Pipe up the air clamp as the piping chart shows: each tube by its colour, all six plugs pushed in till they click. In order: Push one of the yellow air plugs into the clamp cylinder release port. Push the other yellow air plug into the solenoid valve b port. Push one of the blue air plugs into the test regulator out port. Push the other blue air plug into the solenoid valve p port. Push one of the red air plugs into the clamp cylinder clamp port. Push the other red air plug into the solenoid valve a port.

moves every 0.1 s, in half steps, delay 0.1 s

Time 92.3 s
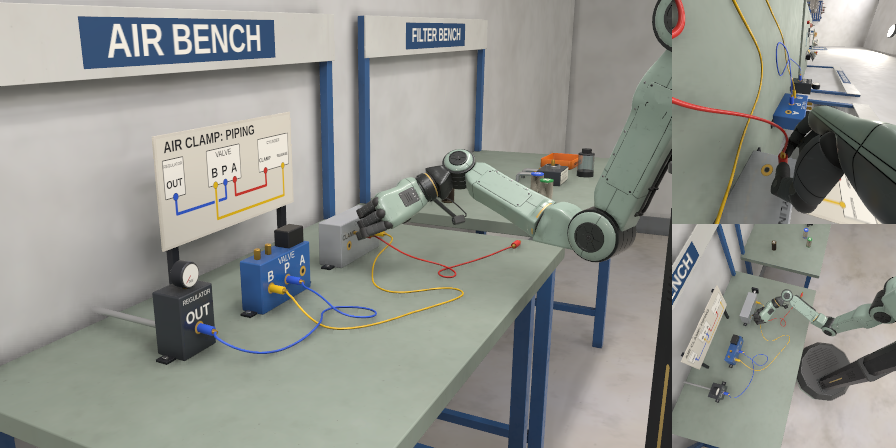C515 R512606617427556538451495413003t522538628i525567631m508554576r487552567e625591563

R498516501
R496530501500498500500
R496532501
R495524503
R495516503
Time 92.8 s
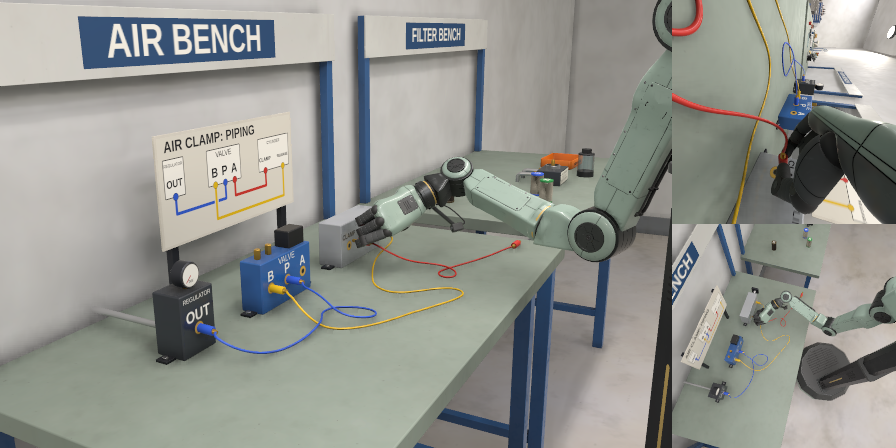C515 R511611617426556537451495413003t522538628i525567631m508554576r487552567e625591563

R493510504501498498500
R493506504
R495502503
R495500503
R495498503
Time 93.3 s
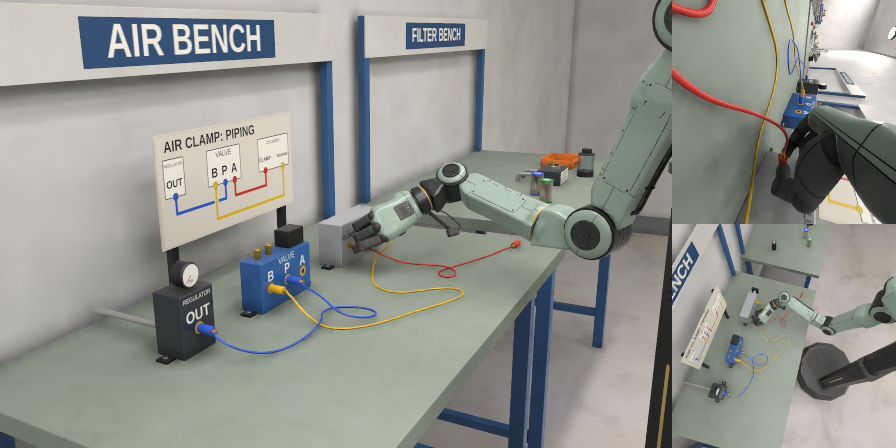C515 R510614618426557537452495412003t522538628i525567631m508554576r487552567e623591564

R495498503
R493500504
hold
Rt500504499
Rt501505499i502493496
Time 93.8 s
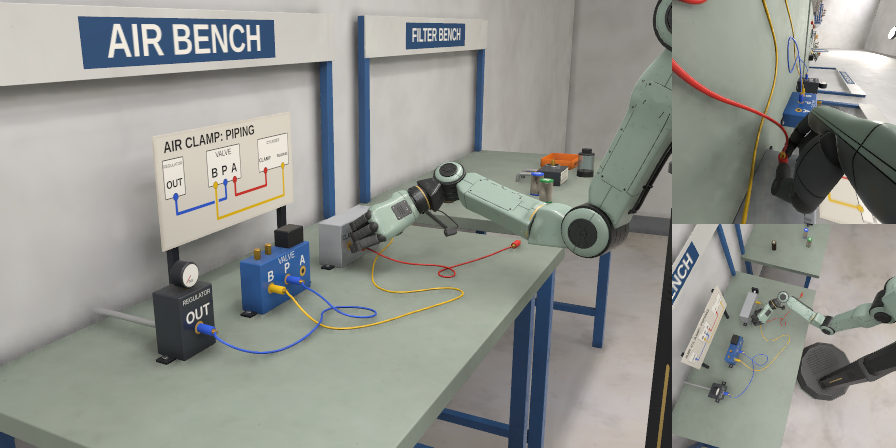C515 R509614619426557537452495412003t522538628i525567631m508554576r487552567e622590565

Rt501506498i502492495
Rt501509497i502490494r500500501
R495500503t501514495i502486491m500500501
R493500504t501516494i503484490
R488500505t501517493i502483489
R488502507i502483489m500500499
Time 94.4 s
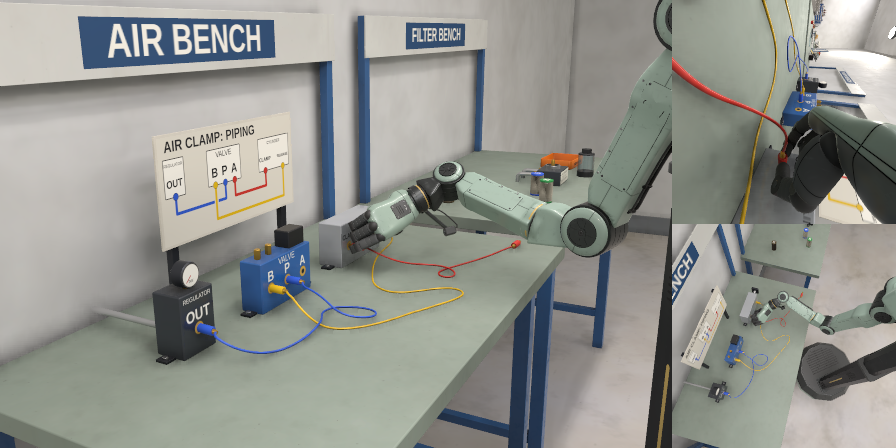C515 R508614619426557537452495412002t522539628i525567631m508554577r487552568e622590566

R488500507r500500499
R488500507
R485500510
R482502512
hold
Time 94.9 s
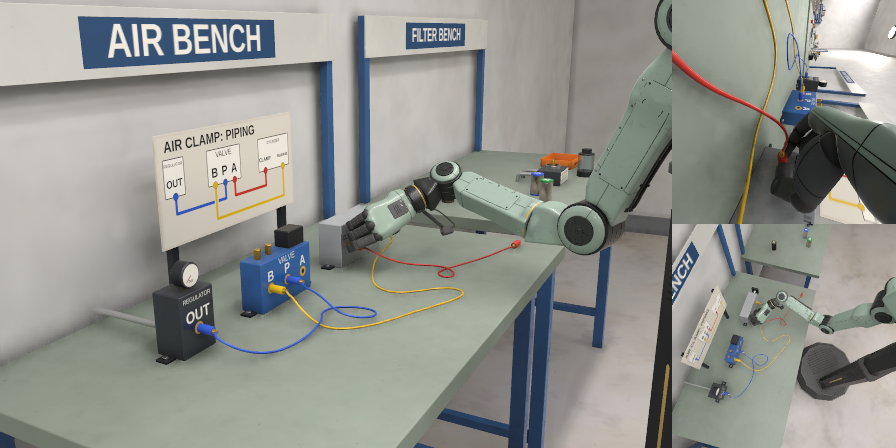C515 R506614620426557537452495412002t523538628i525566630m508554576r487552567e620589567

R488502507
hold
hold
R497502503t501513495i502487493
R499502502t500504499i500495498
R502502501t500499500i500500499
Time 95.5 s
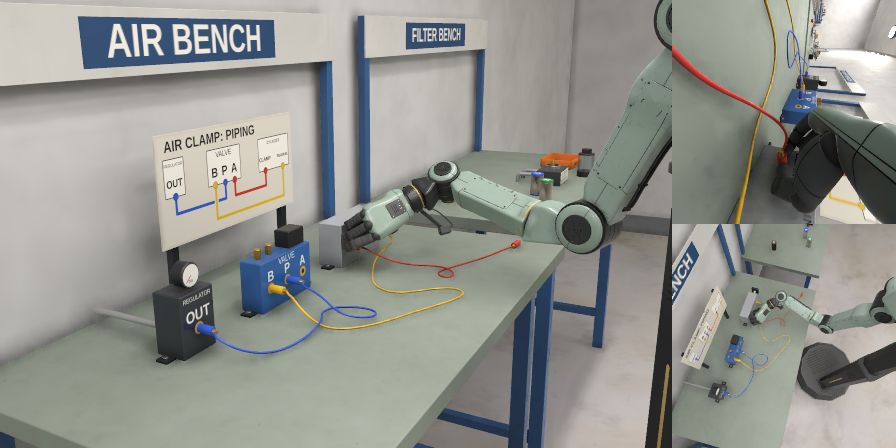C515 R506613620426557537452495412002t522538629i525566630m508554576r487552567e620589567

R504502499i500501500
R505500497t500499500
R507496498500502500500t500499500i500501500
R517486498498508499500t501497499i500503499
R529478502496516499500t500493500i499509499m500499504r500498504
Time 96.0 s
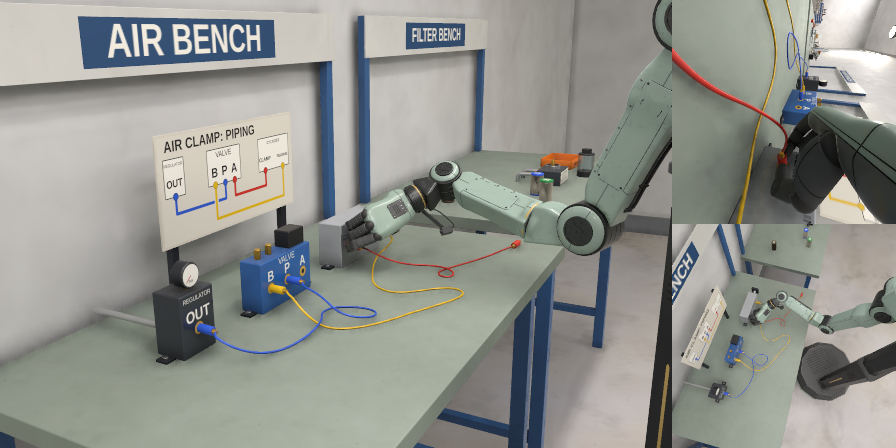C515 R507613620427557537452495413005t522537629i525568631m508554576r487552567e621589566

R535480508497526497500t501495500i499511500m500499507r500497507
R537486515495532496500t500499501i499507501m500500507r500497508
R538492519494534498500t500502500m500500507r500499507
R539496523494536498500t500503500m500500507r500500505
R543496524495536496500r500500503
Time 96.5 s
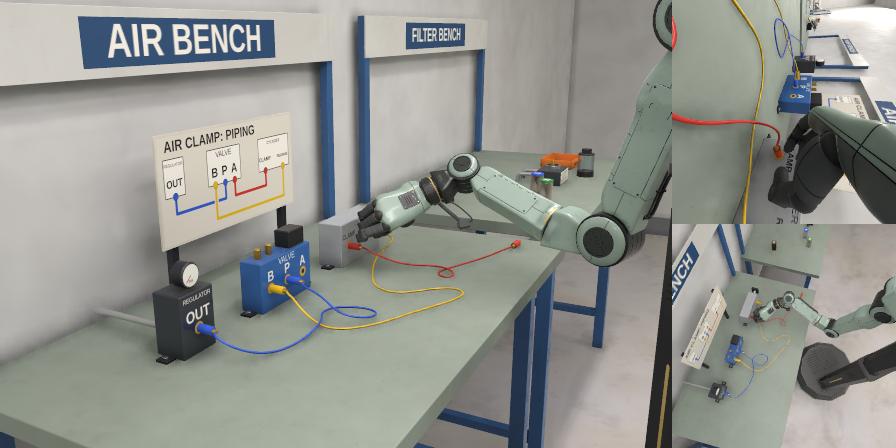C515 R517609624439561551431493428015t522532629i524579631m508553584r487548576e628593559

R547496524495534496500r500500502
R551498525492536498500
R555500528492536498500
R558498529494536498500
R563498528494536498500
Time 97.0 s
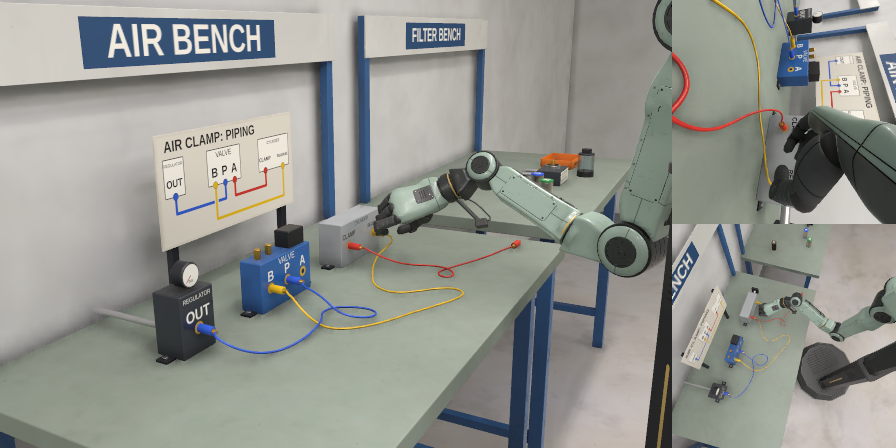C515 R531609631461566564411490456012t522534629i524579631m508553589r487548580e636595552

R570498526492534498500
R575498527492534498500
R581498529494536498500m500500501
R584498525494536498500
R591498525492536498500
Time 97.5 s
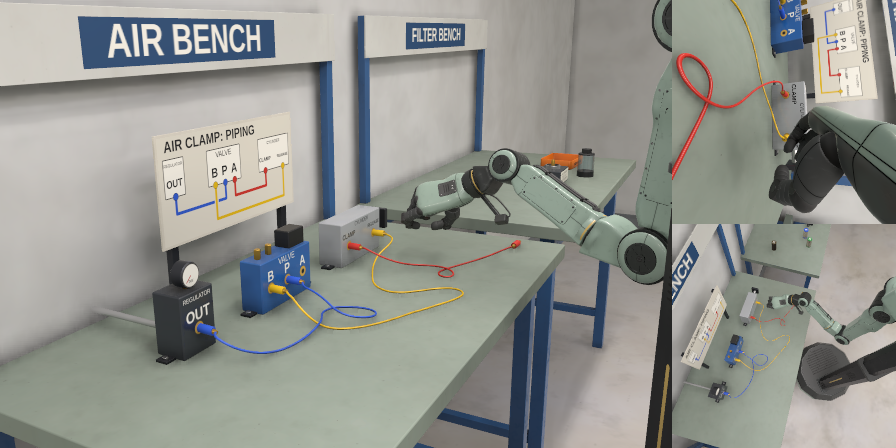C515 R553608639484571568401489488012t522534629i524579631m508553589r487548580e643597545

R595496524492536498500
R596496522495536496500
R599496519493536496500
R599496517493536496500
R598498515493536496500
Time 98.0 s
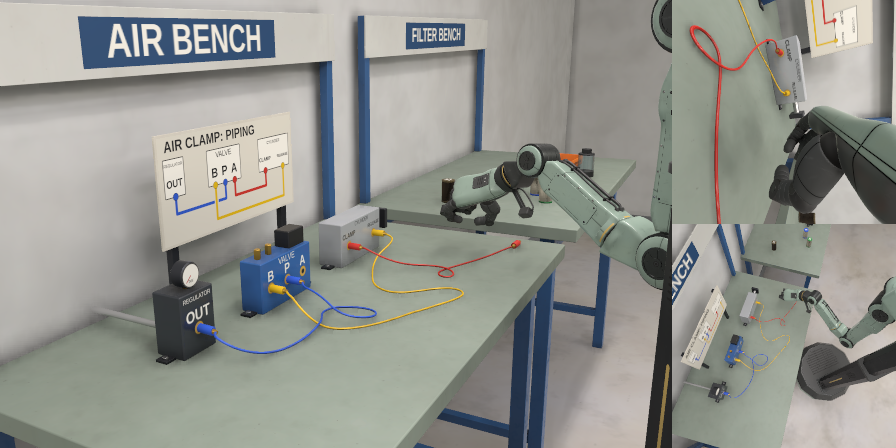C515 R580607645507576564403490523012t522534629i524579631m508553590r487548580e648597538

R590498512495536496500
R582502510495534496500
R562508507495526496500
R542510505497518497500
R522506502499510498500
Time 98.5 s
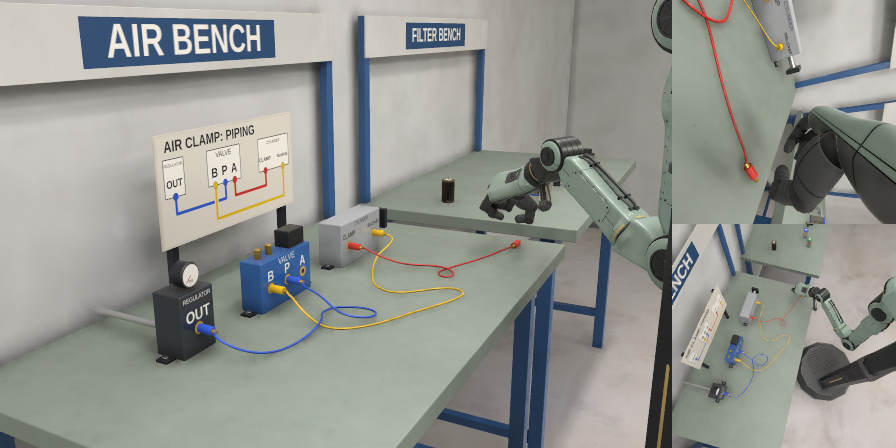C515 R604608648527580554415493552012t522534629i524579631m508553590r487548580e650597534

R506502500
hold
hold
R499510502505506495500
R501520502511512489500
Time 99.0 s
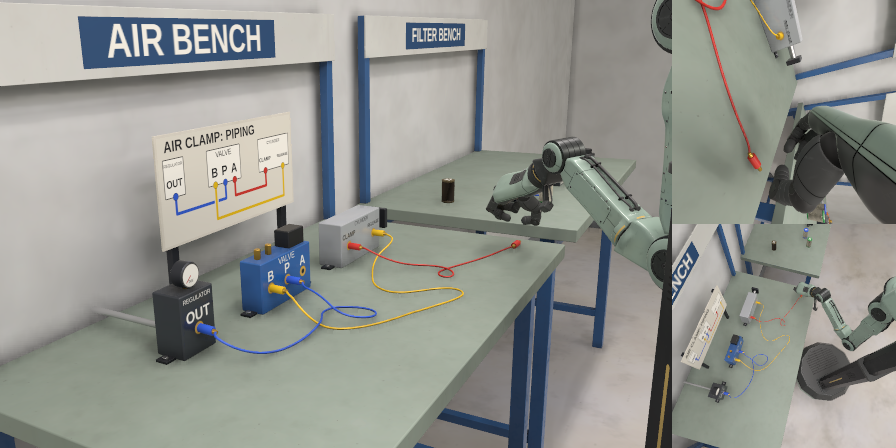C515 R607608648530580553417495555012t522534629i524579631m508553590r487548580e650597533

R499528502516516486500
R499530504519518484500
R499530504519518483500
R499530502519516483500
R499528502516512488500
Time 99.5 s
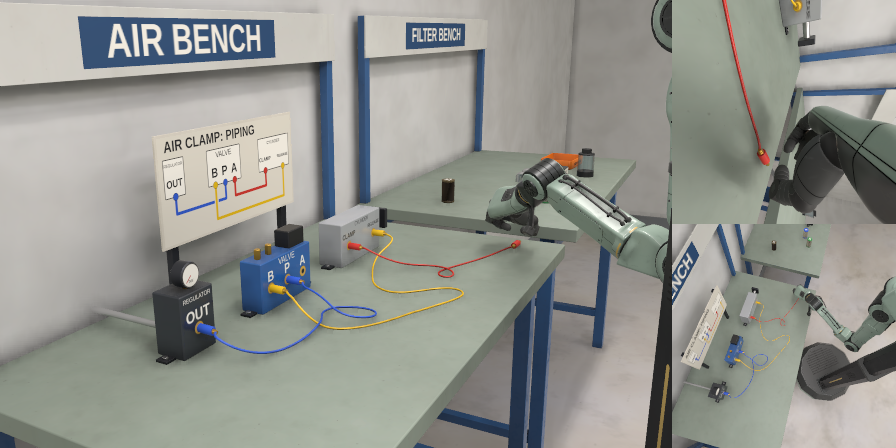C515 R608615649548566557426496567012t522534629i524579631m508553590r487548580e653596531

R499528502510508493500
R500530500505504495500
R500528500
R500518500
hold
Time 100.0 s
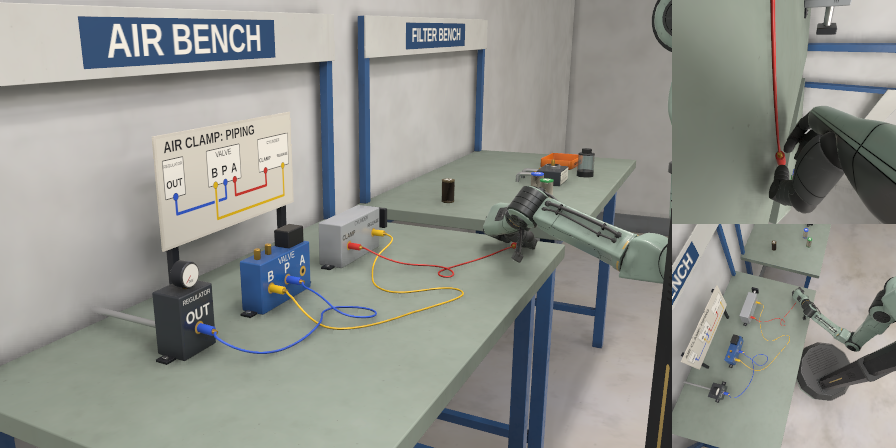C515 R608623650557557559431495572012t522534629i524579631m508553590r487548580e654596531

hold
Rt501503500i500496500
Rt500504500i500495500
Ri500495500
R500500500t501503500i501495500
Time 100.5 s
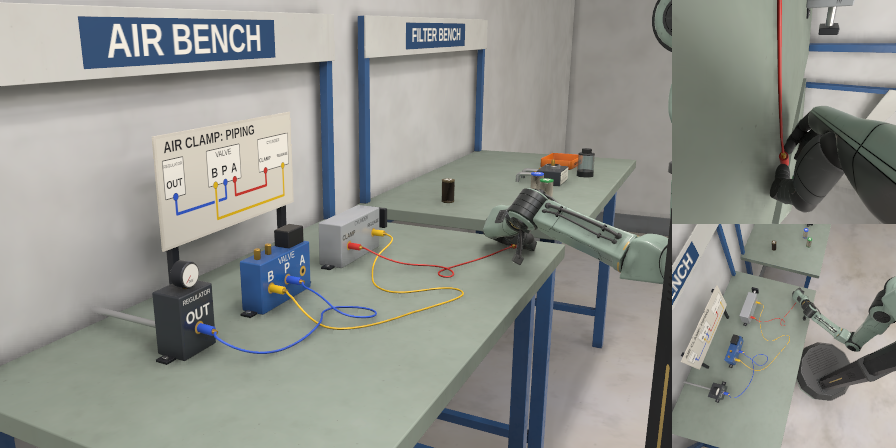C515 R608623650557557559430495572008t522537629i524575631m508553590r487548580e655596531

Ri501495500
Rt501502500i501495500
Rt500502500i500497500
Rt500500499i500498498m500500499
Rt501504497i501494496m500500496r500500497
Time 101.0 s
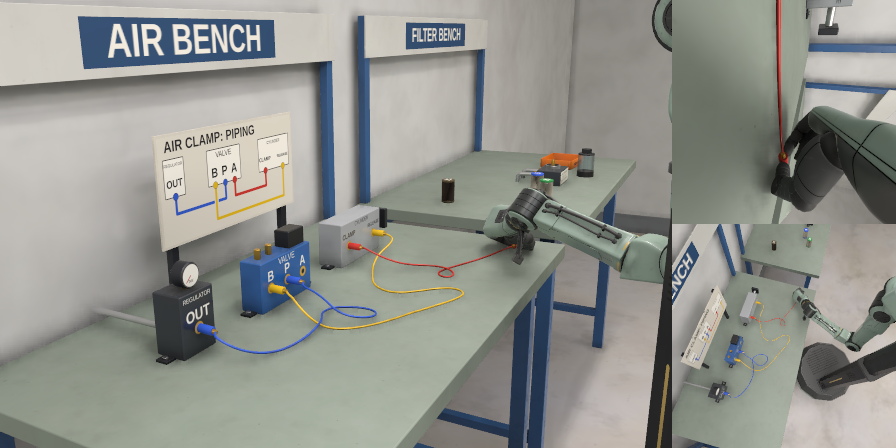C515 R608623650557557559430495572003t522539629i524570631m508553590r487548580e655596531

Rt501507496i502492495r500500496
R493488496500496500500t501503499i501496498m500500496
R481468486500490500500t500503500i500496499m500500496r500500497
R460458472500482500500m500500496r500500497
R439462458500472500500i501495498m500500496r500500497
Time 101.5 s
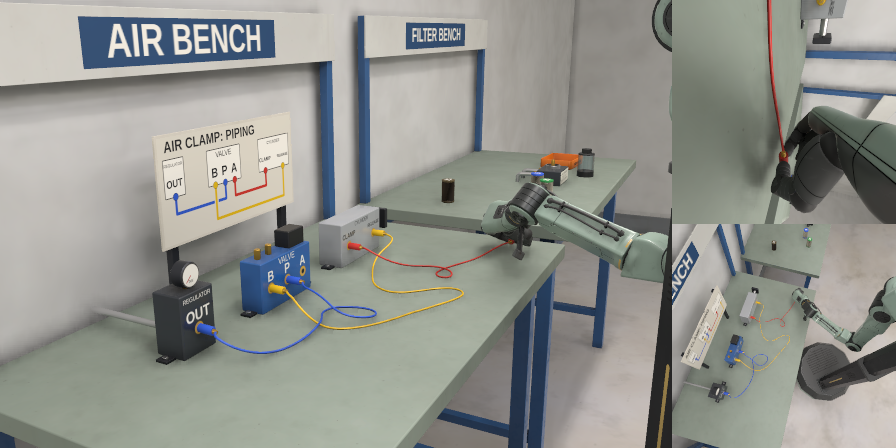C515 R605619648553557562426495568002t522540628i524569631m508553583r487549575e655596531

R427470449500466500500t500504499i501494498m500500496r500501497
R426476446500462500500t500506498i501493497m500500496r500501497
R423482448500462500500i501493496m500500497r500501497
R421486447500462500500t501508497i502492495m500501497r500501497
R422488445499462502500t501509497i502491495
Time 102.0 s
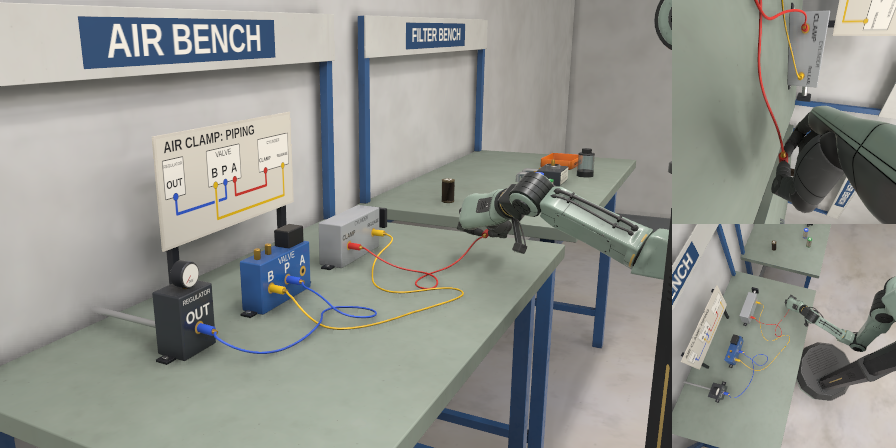C515 R583612634530557577408496540002t522540628i524568631m508553577r487550570e660596529

R424490446499462502500t501510496i502490494r500501498
R423492448498462501500r500501499
R421492447498460501500
R421492447499460502500
R421492447500462500500
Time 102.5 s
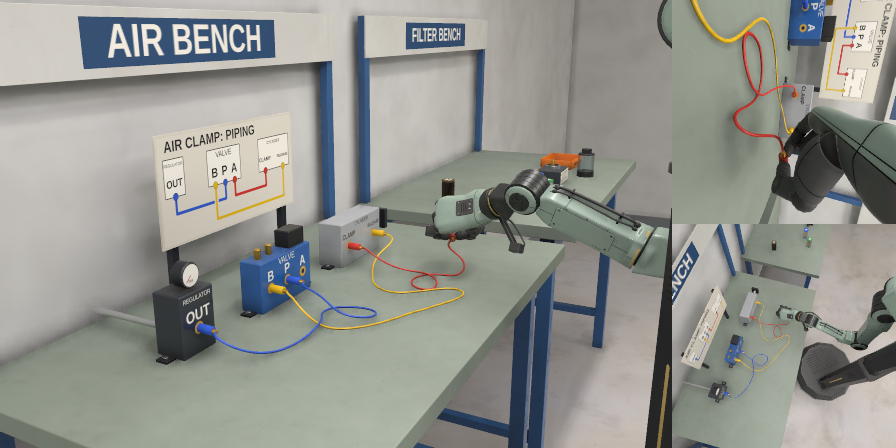C515 R561609619501557582400495504002t522540628i524569631m508554576r487551567e662596530

R421494447498462499500
R421494447498460501500
R421496447499460502500
R419496447499462502500
R419496446498462501500
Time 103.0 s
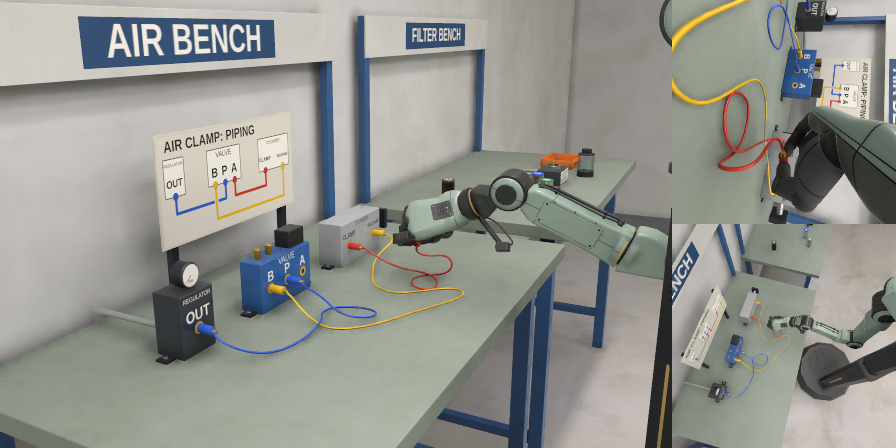C515 R537607604472556578405496469002t522540628i524569631m508554576r487551567e656597535

R419496448498460501500
R421496449498460501500
R421496449498460501500
R419496448498460499500
R417498448498462499500
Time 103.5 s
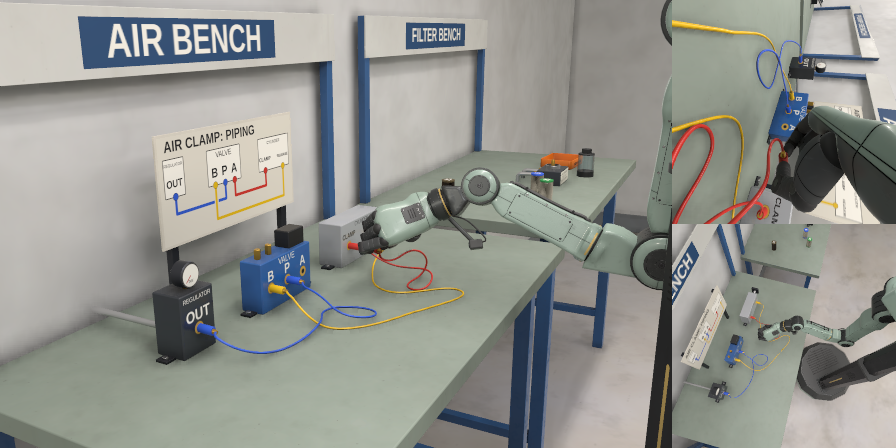C515 R514606589446557562422495437002t522540628i524569631m508554576r487551567e644597541

R416498450499462502500
R417500454499462502500
R425502463498468499500
R440504475498476499500
R461504489498484501500
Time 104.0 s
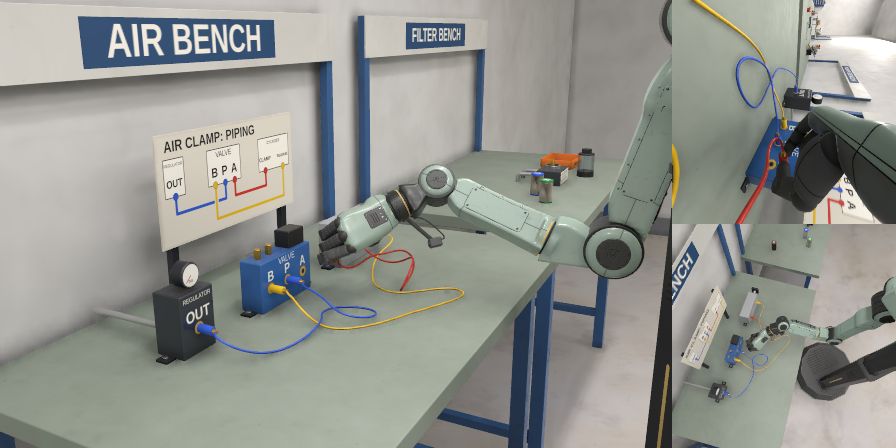C515 R492606576429557542446496416002t522540628i524569631m508554576r487551567e625594548

R484502498
Rt501508497i502491494
Rt500504499i501494496
Rt500503499i501495497
R499508502
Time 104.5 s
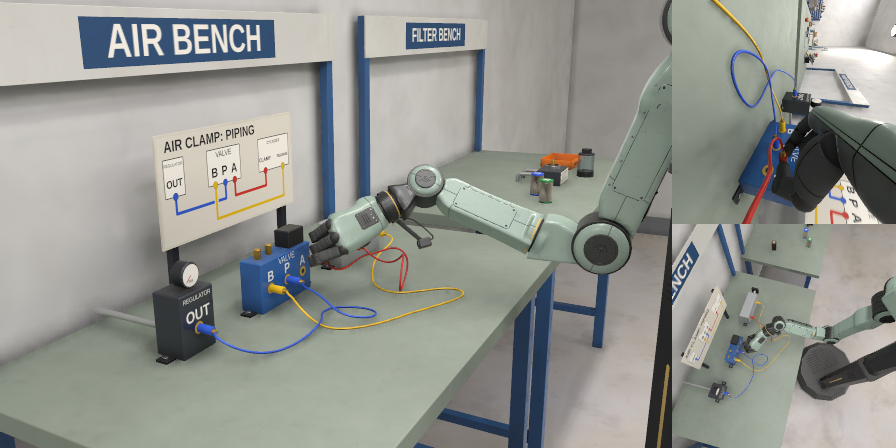C515 R488606575427557538451495413002t522540628i524569631m508554576r487551567e620592550

R497524503
R497530503501500498500
R495526503
R495520503
R495512505498500499500
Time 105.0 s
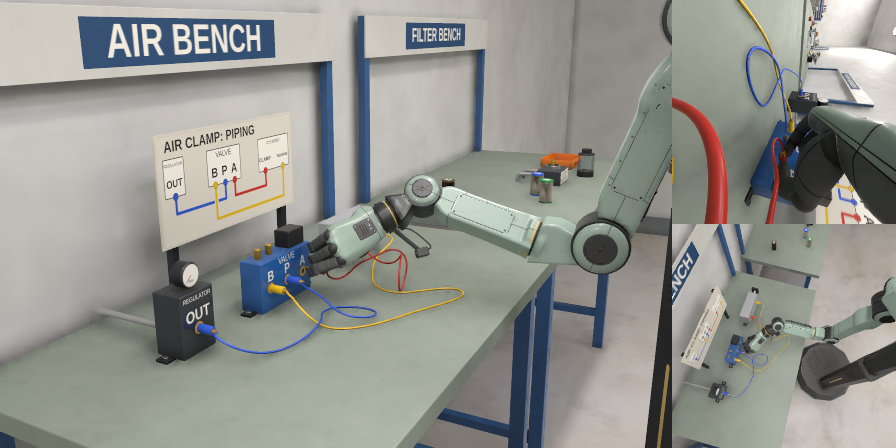C515 R487613575428557538451495413002t522540628i524569631m508554576r487551567e620592550

R495506505
R493502504
hold
R495500503
R495500503
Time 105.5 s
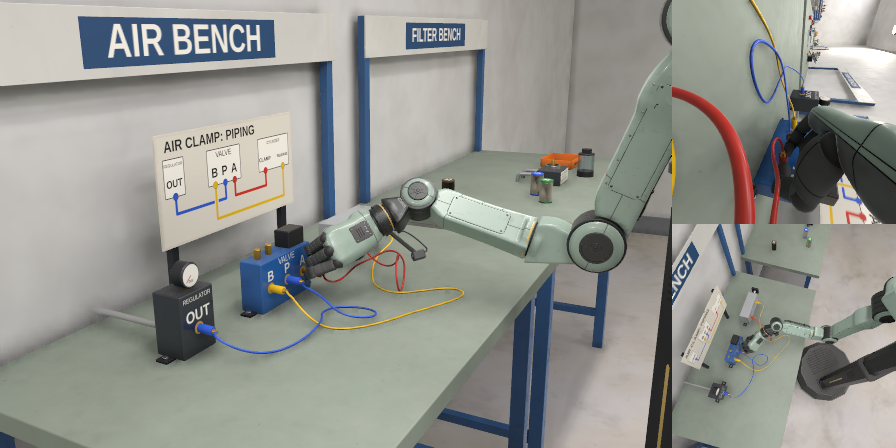C515 R486614576428558538450494413002t522540628i524569631m508554576r487551567e618592551

R493500504
hold
Rt500504499i501494497
Rt500505498i501493496
Rt501506498i502492496
Rt501507498i502491495
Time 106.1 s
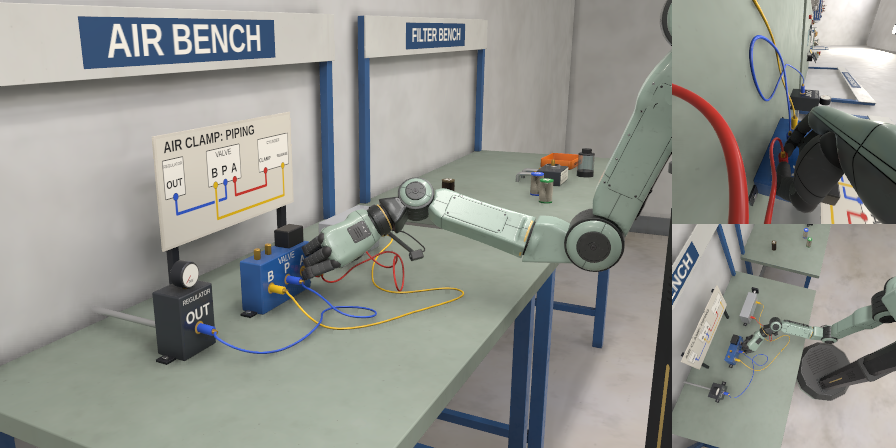C515 R485614577428558538451494413002t522540628i524568631m508554576r487551567e617591552

R495498503t501512495i502487492
R493498504t502516493i503484490
R490498507
R489498509
R490500507t501516493i504483490
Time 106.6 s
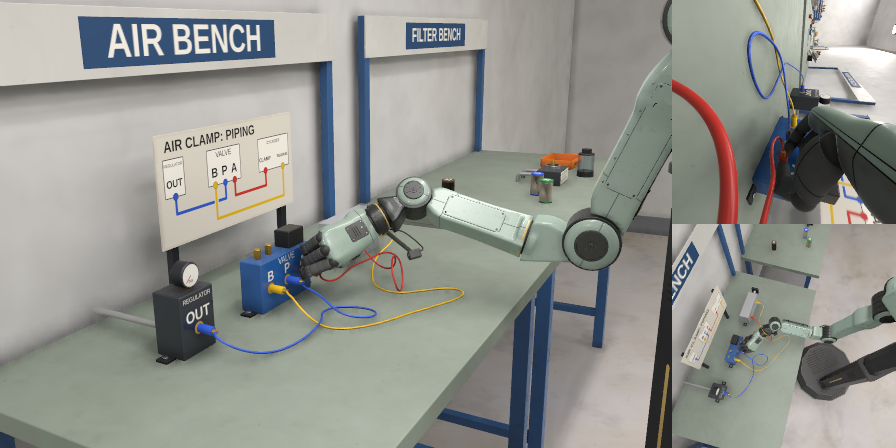C515 R484614577428558537451494413002t523540628i524568631m508554576r487551567e616591552

R487500509
R485500510
R484500512
R484500512
hold
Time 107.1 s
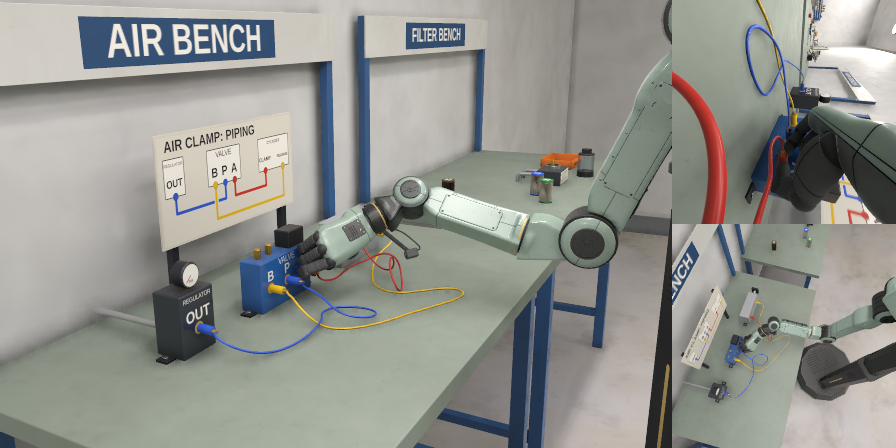C515 R482614578428558537451494413002t523540628i524568630m508554576r487551567e615590553

hold
hold
hold
R495500505t500509496i502490495
R499500504t500501500i500499500
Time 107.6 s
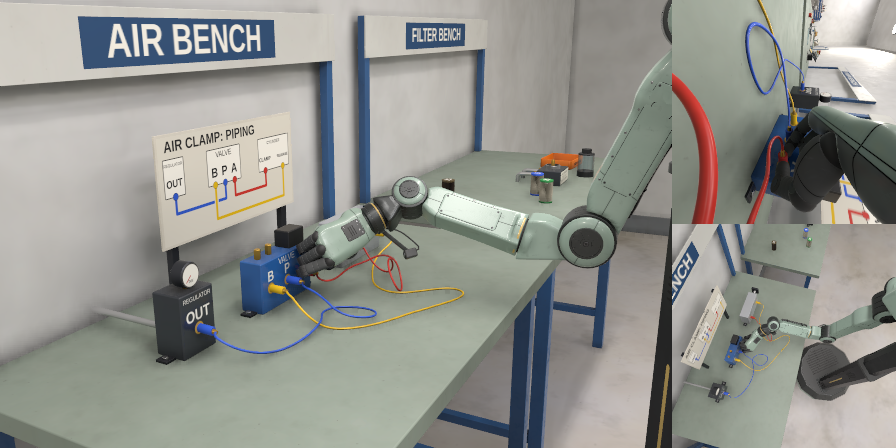C515 R482614578428558537451494413002t523540628i524568630m508554576r487551567e614590553

R501500502t500499500i500501500
R504500501
R504498499t500498500i500501500
R507494496
R520478489t500495500i499504499
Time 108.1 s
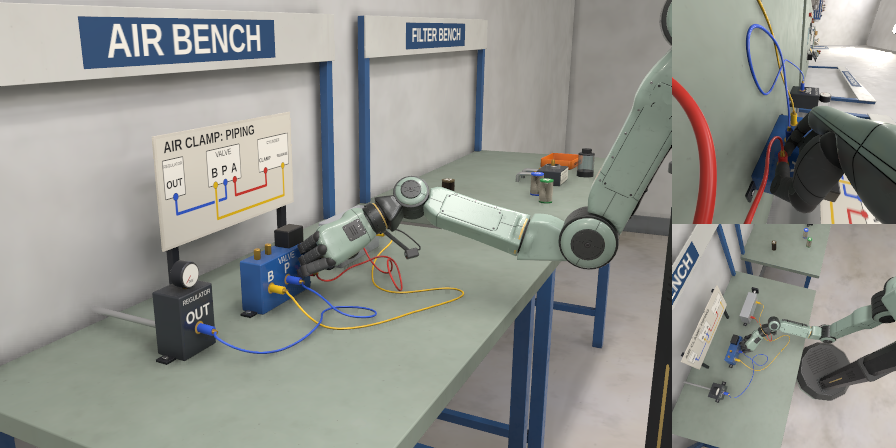C515 R483613578428558538450494413005t523538628i524571631m508554576r487551567e615591553

R530458481t500492502i499510499m500499506r500498505
R542442474t500491502i499512500m500499507r500497508
R550434470t499490501i498511500m500500507r500497508
R554432469t498490503i498510500m500500507r500499506
R557432468t496489509i498510506m500499506r500500504
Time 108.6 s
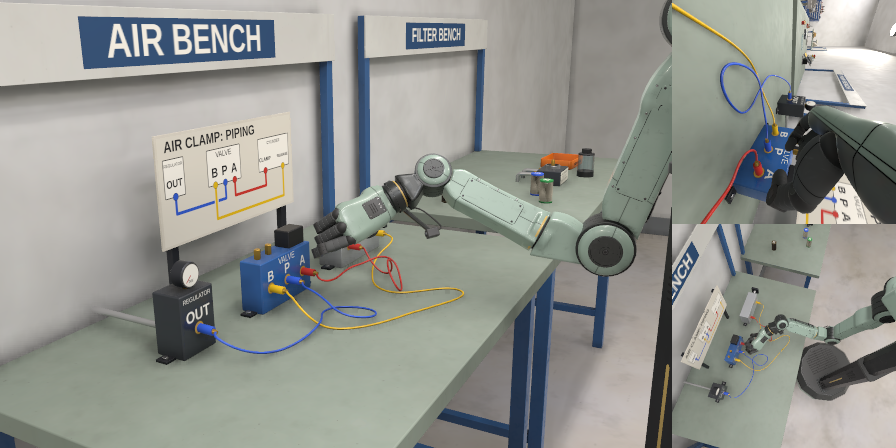C515 R493599572427558538451494413024t522526630i522585630m508553584r487548576e622593549

R555436467t496490513i497510511
R550442470t499491513i498510515
R539454478t501492509i499508512m499500501r500500501
R527468485t503496505i500504507
R513482491t502500502
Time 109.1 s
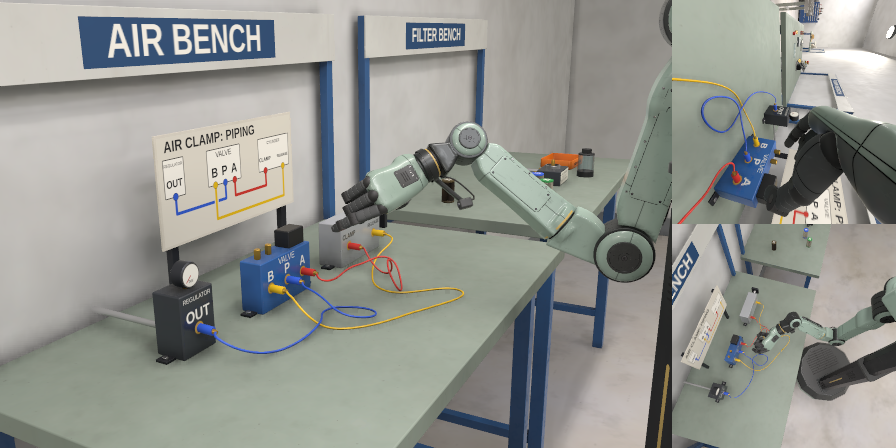C515 R507584564428558538450494413048t520510648i519602648m508552589r487548579e628595546

Rt502501501
R500500500
Rt498500500
hold
hold
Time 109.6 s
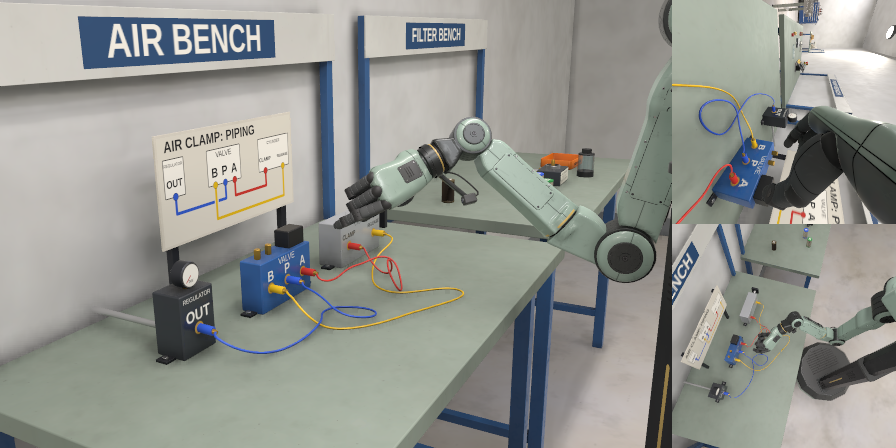C515 R508582563428558538450494413047t521511649i519602650m507552589r487548580e629595546

hold
hold
hold
hold
hold
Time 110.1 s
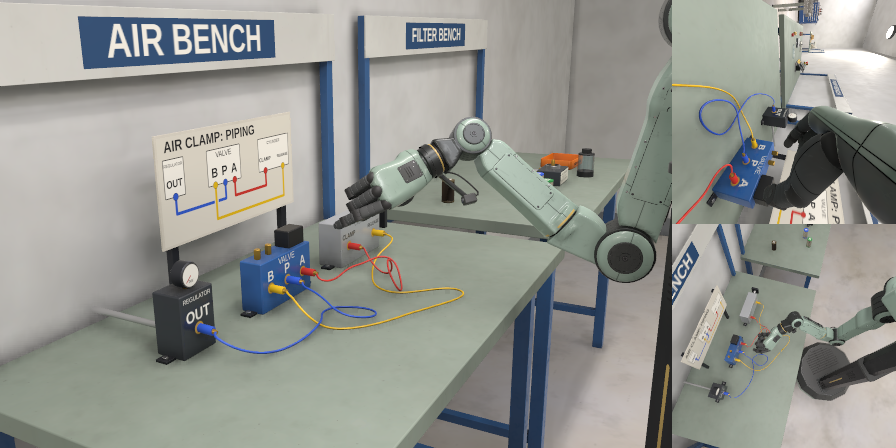C515 R508582563428558538450494413047t520511649i519602650m507552589r487548580e629595546

done
